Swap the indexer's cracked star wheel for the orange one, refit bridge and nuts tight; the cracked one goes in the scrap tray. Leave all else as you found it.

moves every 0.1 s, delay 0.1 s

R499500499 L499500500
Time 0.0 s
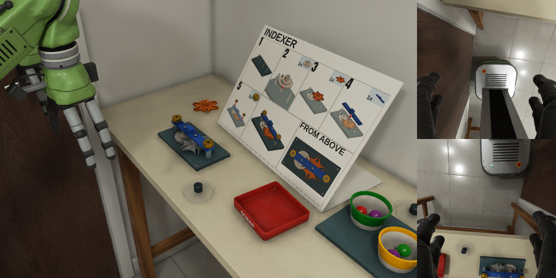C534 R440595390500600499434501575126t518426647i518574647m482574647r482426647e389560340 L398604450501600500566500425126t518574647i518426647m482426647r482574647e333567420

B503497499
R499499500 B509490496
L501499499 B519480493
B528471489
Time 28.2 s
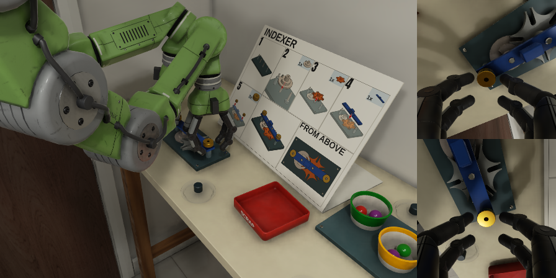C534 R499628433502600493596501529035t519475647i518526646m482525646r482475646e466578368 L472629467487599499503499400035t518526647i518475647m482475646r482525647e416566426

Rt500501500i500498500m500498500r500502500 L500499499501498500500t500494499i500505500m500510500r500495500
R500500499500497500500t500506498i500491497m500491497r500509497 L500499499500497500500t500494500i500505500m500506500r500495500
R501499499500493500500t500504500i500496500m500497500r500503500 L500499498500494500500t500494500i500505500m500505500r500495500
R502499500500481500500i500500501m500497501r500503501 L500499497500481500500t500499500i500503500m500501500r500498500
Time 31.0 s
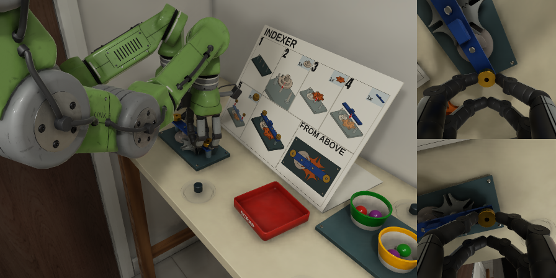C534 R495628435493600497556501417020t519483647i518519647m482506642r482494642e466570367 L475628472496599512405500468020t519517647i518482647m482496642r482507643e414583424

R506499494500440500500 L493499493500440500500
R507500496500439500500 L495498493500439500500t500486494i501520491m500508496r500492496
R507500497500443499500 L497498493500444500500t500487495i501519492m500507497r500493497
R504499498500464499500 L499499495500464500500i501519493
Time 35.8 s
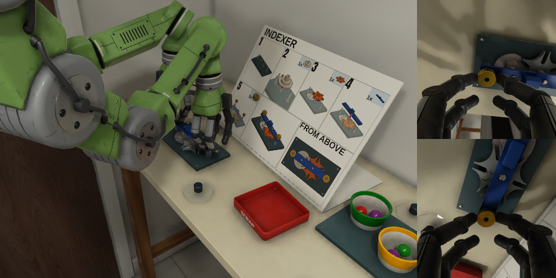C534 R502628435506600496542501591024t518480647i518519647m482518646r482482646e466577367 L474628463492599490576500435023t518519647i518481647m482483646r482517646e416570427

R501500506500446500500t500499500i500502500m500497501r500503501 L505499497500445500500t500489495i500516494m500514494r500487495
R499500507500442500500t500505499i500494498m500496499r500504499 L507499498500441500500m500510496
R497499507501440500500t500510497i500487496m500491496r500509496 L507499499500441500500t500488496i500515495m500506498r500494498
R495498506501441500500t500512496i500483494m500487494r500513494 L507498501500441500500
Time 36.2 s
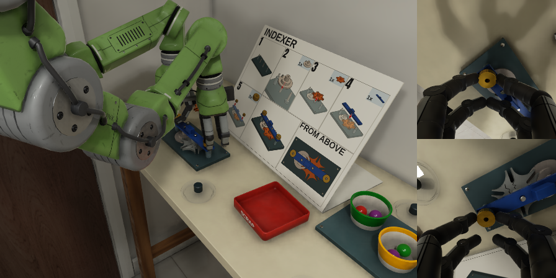C534 R502628438507600502462501592022t518481647i518519646m482514645r482486645e466577367 L477628462501599487599500512020t518519646i518483646m482494642r482507642e414575427

R494498505500441500500m500490496r500510496 L507498503501440500500
R493499504500441500500t500511496i500484494 L506499504501441500500
R492499503500440500500 L504499505501441499500
R491498501500441500500 L502499506500440499500
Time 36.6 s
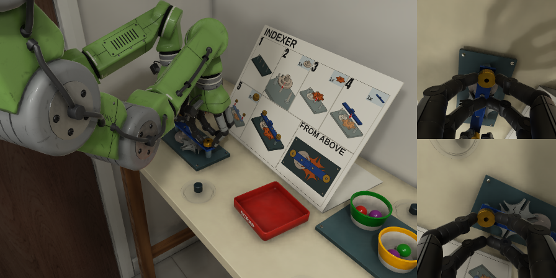C534 R500628440503600507405500531020t518482646i518518646m482507642r482493642e466576367 L481628465511599493555500583020t518518647i518482647m482494642r482507643e411580425

R491499500500441500500 L501499506500440500500
R491499498501441500500 L500499507500441500500
R492498496501440500500 L498499507500441500500
R493498495500440500500 L496499506500441500500
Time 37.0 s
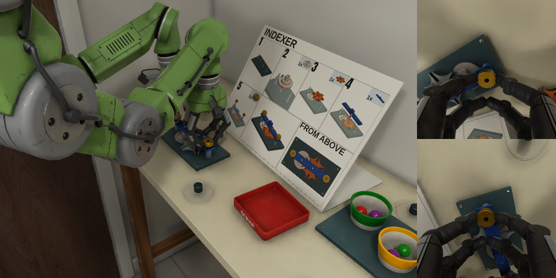C534 R496628440496600507415501447020t519482646i518518646m482507642r482493642e466575366 L481628469512599504472500596020t518518647i518482647m482494642r482507643e410582424

R494499494500441500500 L495500505500441500500
R496499492500441500500 L494500504500440500500
R498499491500441500500 L493500503500441500500
R499499491500440500500 L492500501500441500500i499517493
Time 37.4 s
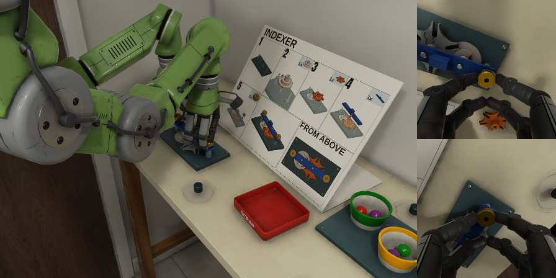C534 R494628437492600502485500401020t519482646i518518646m482507642r482493642e466572367 L479628472505599512409500540020t518518647i518482647m482494642r482507643e411583423

R501499491500440500500 L492499500500441500500
R503499492500440500500 L491499498500440500500
R504498493500441500500 L491499496500441500500
R505498494500441500500 L492499495500441500500
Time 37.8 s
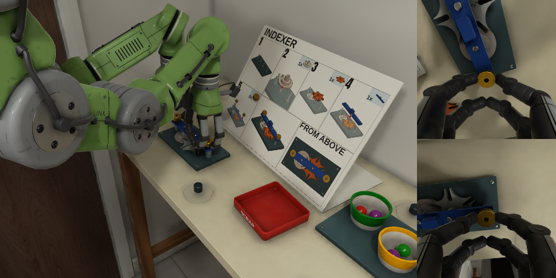C534 R495628434494600495566501425020t518482646i518518646m482507642r482493642e466569367 L475628471495599512410500456020t518518647i518482647m482494642r482507643e414583424

R506498495501440500500 L493499494500441500500
R507499496501441500500 L495499493500441500500
R507499498500445499500 L496499492499445500500
R504500499500464499500 L498499494499465500500
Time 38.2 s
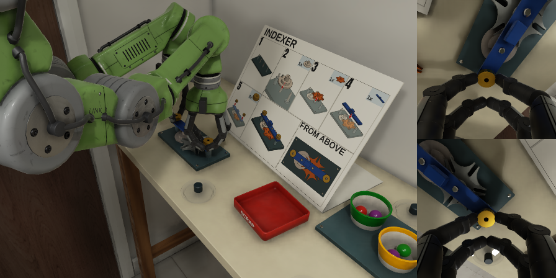C534 R498628433499600493600501500020t518482646i518518646m482507642r482493642e466566367 L472628468488599503474500404020t518517647i518482647m482494642r482507643e417583426

R501500499 L499499497500487500500
R500499499500498500500e501494501 Le501501500
hold
hold
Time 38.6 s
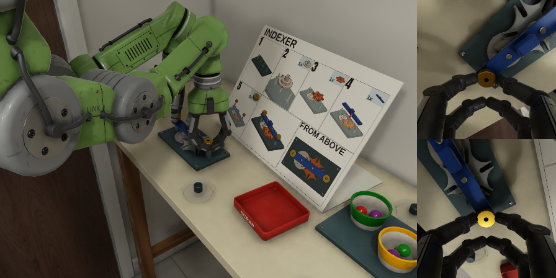C534 R499628432500600492599500512020t518482646i518518646m482507642r482493642e466564367 L472628468487599502485500401020t518517647i518482647m482494642r482507643e417583427

hold
R499494499 L499495499t500491497i499516494
R500489497t500510497i500485495m500498500r500502500 L498490500
R507488491500502500500t500509497i500486495m500499500r500501500 L491488506500502500500i499515495m500501500r500498500
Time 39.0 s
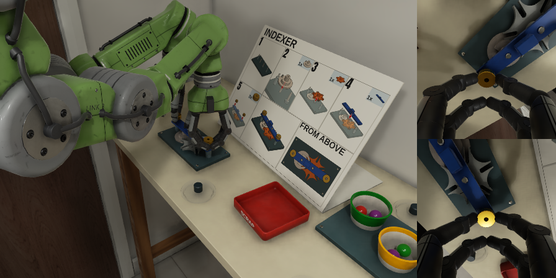C534 R499625432500600492599500511020t518482647i518518646m482507643r482493643e465563367 L471626468487599502485500401020t518518647i518482646m482494642r482507643e417582427

R516491484500505500500 L484489514500505500500i499514495r500499500
R526498477500507500500i500487496 L475496522500507500500t500491497i499514495
R531508472500508500500m500499500r500501500 L470505528500508500500i499514495
R529518474500508500500 L471517526500507501500
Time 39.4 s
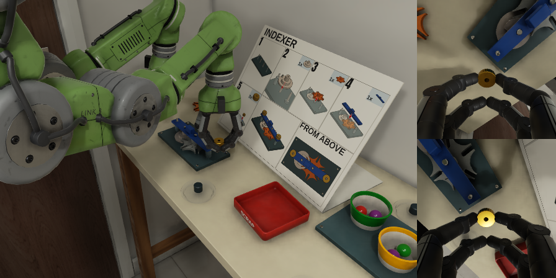C534 R508625424500600493600501503020t518482647i518518646m482507643r482493643e468564362 L462625477488599503476500403020t518518647i518482647m482493643r482507643e413582428

R523526479500506500500 L477525521501506501500i499514495
R513527488500503500500t500509497m500499499r500501499 L487528512501504500500t500492497i499513495
R505524495 L495526504i499513495m500501499
R500518498 L498518499i499513495
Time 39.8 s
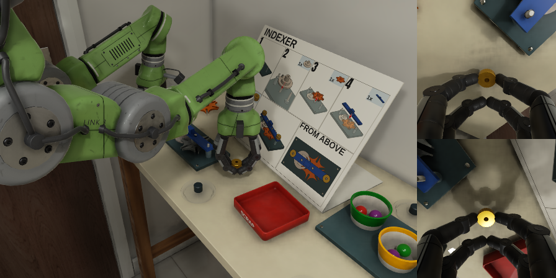C534 R515636418499600492600501497020t518482647i518518646m482507643r482493643e470568360 L456636483487599503470499405021t518518647i518482646m482493643r482507643e410585428

R499511499 L498511498
R499505499
R499501499 L499501499
hold
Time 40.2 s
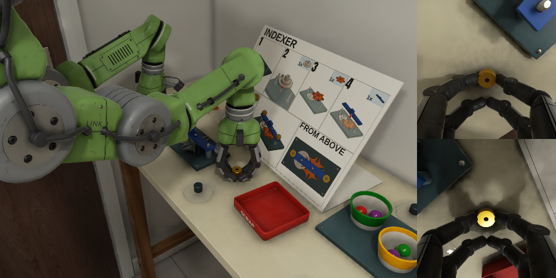C534 R515639418499600493600501497020t518482647i518518646m482507643r482493643e470569360 L456639483488599504470500405020t518518647i518482646m482493643r482507643e409586428

hold
R499499499t500507498i500490497 Lt500493498i499510497m500501500r500499500
Rt500502499i500497499m500499500r500501500 L499499499t500498499i500503499m500501500r500499500
R499498499t500499500i500501500m500501500r500499500 L499498499t500501500i500499500m500499500r500501500
R499496499t500499500m500502500r500498500 L499496499i500499500m500499500
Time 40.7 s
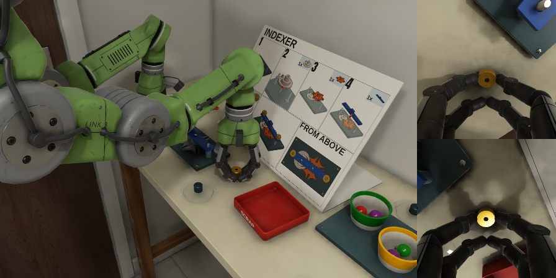C534 R515639418499600493600501497022t518480647i518519647m482507643r482493643e470569360 L456639483488599504470500405023t518519647i518481647m482493643r482507643e409586427

R499491499t500498500i500502500m500502500r500498500 L500490499t500502500i500498500m500498500r500502500
R499483499500502500500t500498500i500502500m500503500r500497500 L499483500500501500500t500502500i500498500m500497500r500503500
R496469502500508500500t500495500i500505500m500509501r500491501 L495472500499508499500t500505500i500495500m500491501r500509501
R491460506500516500500t500493500i500508500m500515503r500485503 L490464501498517497500t500508500i500492500m500485503r500516503
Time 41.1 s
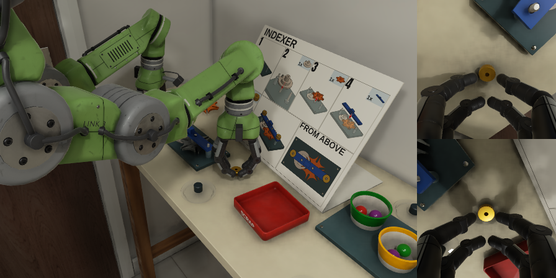C534 R514632418499600493600501492028t518478647i518522647m482511643r482489643e470567360 L455632483489599504466500406028t518522647i518478647m482489643r482511644e409585428

R482469513501533499500i500506500m500515503r500485503 L484466505497529495500t500506500i500494500m500485503r500515503
R475485520501549499500 L480473509496537493500m500489502r500511502
R472493525501557500500m500506501r500494501 L481481509495536494500m500494501r500506501
R473495528501558500500 L485486507496528496500
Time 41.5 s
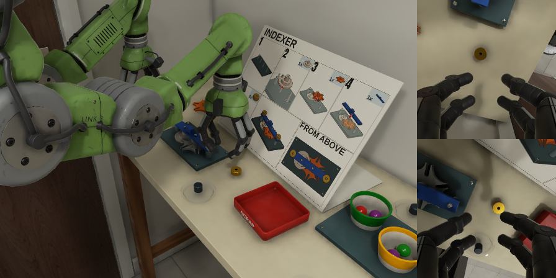C534 R505623426496600496576500435040t518472647i518528647m482526646r482474646e468566363 L449620487499600502427501431040t518528647i518473647m482474646r482526646e405582428

R475496528501558499500 L492492503497516499500m500498501
R476496527501558498500 L498496500499506500500r500501500
R477496527501558498500 Lm500499500
R478496528501558498500
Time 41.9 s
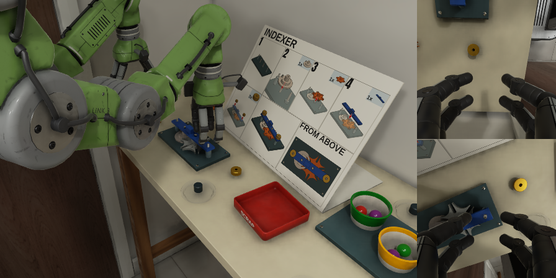C534 R496622439497600500502500400040t518472647i518528647m482527646r482473646e466568369 L447618488501600499418500443040t518528647i518472647m482472647r482527647e404581428

R480495528501558498500
R482497526500556498500
R485510522500549499500
R490523517500538499500
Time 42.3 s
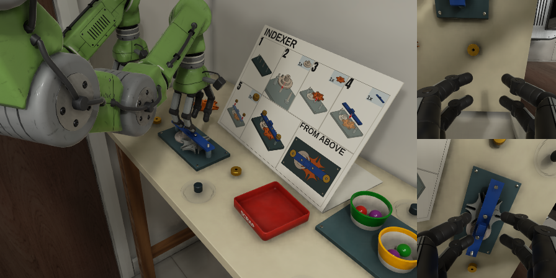C534 R488623450500600500430500429040t518472647i518528647m482527646r482473646e464568378 L447618488501600499418500443040t518528647i518472647m482472647r482528647e404581428

R495527508500522500500
R499522501
R501513497
L499499498
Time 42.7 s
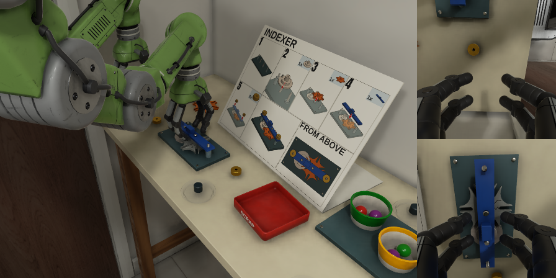C534 R487632453500600499417500443040t518472647i518528647m482527646r482473646e464569379 L447618488501600499418500443040t518528647i518472647m482472647r482528647e404581428

hold
hold
Rt500504500i500497500m500498501r500502501 Lt500502500i500497500m500498500r500503500
R500500499t500509500i500491500m500492501r500508501 Lt500507500i500492500m500492500r500508500
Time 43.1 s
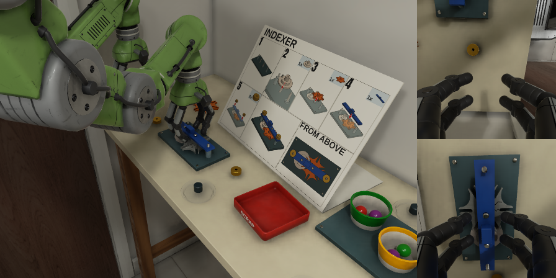C534 R487632453500600500418500443039t518473647i518527647m482527646r482473646e464569379 L447618488501600499418500443041t518529647i518472647m482472647r482528647e404581428

R500501498t500503499i500496499m500497499r500503499 Lt500512500i500487500m500487500r500513500
Rt500510497i500485496m500485496r500514496
Rt500504500i500496500m500496500r500504500
Ri500497501m500497501
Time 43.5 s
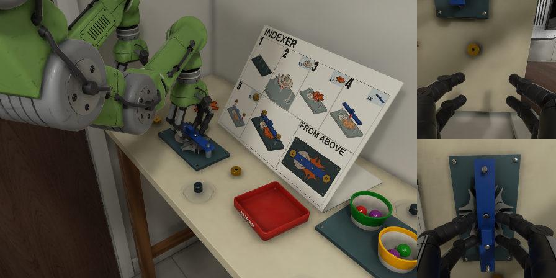C534 R487632453500600500418500443021t518481646i518518646m482518646r482481645e464569379 L447619488501600499418500443064t518540647i518460647m482460647r482540647e404581428

Rt500503499i500494498m500495498r500506498
Rt500512495i500481492m500481492r500519492
Rt500519490i500471485m500472485r500529485
Rt500519491m500472486
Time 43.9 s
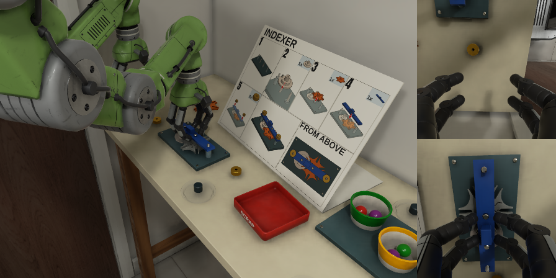C534 R487632453500600500418500443018t518482646i518517645m482517645r482483645e464569379 L447619488501600499418500443065t518541647i518459647m482459647r482541647e404581428

R500498499t500519491i500472486r500528486
R499494499
R499490499
R500486498
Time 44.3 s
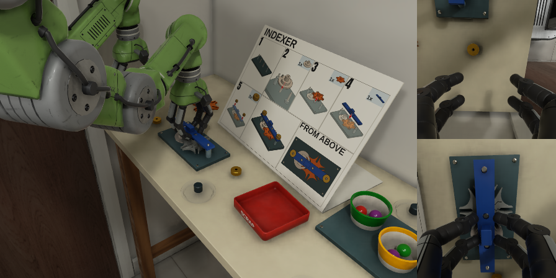C534 R487630453500600500418500443018t518483645i518517645m482517645r482483645e464569379 L447618488501600499418500443065t518541647i518459647m482459647r482541647e404581428

R501483496
R507482485
R514483471 L501499498
R519489458 L503499495
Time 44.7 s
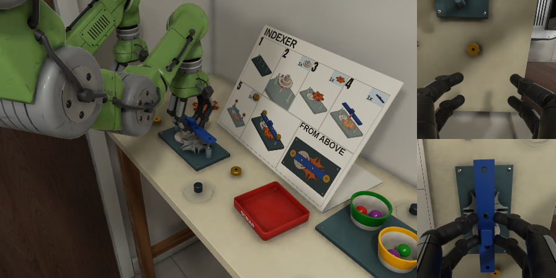C534 R490623447501600500418501443018t518483645i518517645m482517645r482483645e464570374 L447619488501600499418500443065t518541647i518459647m482459647r482541647e404581428

R521494450 L507500491
R523498447e501507480 L514501485e502497496
R524498447 L521501480
R525499448 L527502475
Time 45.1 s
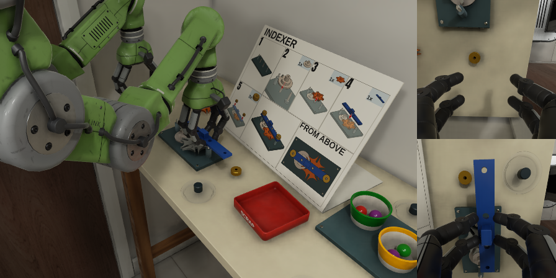C534 R499621426500600501418501443018t518483645i518517645m482517645r482483645e464575359 L452619482500600499418500443066t518541647i518459647m482459647r482541647e405580427

R525500448 L531502472
R526499448 L534501468
R525499448 L536501466
R526498448 L537502466
